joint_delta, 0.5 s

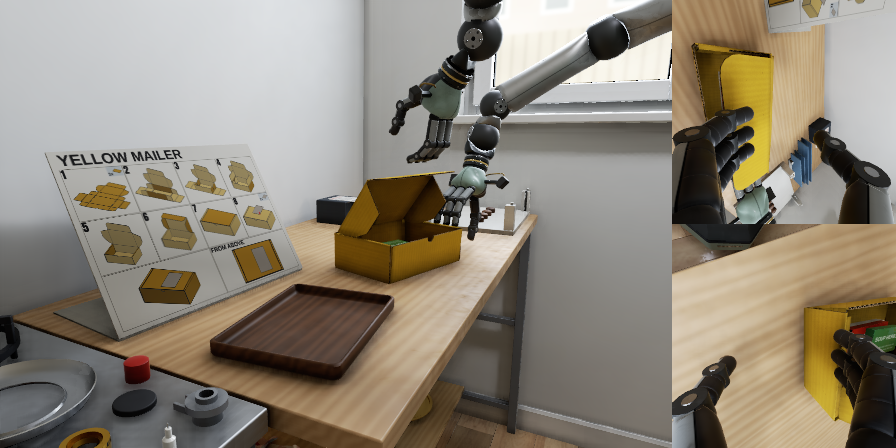R joints 76 17 -117 58 -39 22 52, 612 -59 903, -1 42 -91, 4 91 42, 105, tips 0 -63 145, 23 61 146, 0 60 147, -23 65 145. L joints 112 28 -134 113 -42 -33 -18, 620 153 1110, 64 -3 -77, 76 -6 64, 65, tips 0 42 145, 23 -41 147, 0 -41 147, -23 -41 147. Torso joints 917. Base. Camera 56 953 1138, 68 -71 -20, -72 -69 -1

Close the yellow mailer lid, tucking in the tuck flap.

R492453474442464514511501t500501500i500500501m500501500r500454500 L486503524460486556475501t500500500i500500500m500500500r500500500 B500500500
